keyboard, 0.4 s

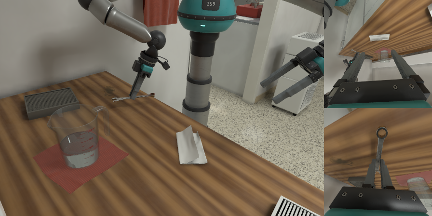R -102 438 843, -39 92 -11, 29 1 -96, 13. L 309 287 599, -72 69 2, 1 4 -100, 80. Camera 1390, 1 51 86, 100 -3 0

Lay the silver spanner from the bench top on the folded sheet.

R> d51 r13 s59 q21 x13
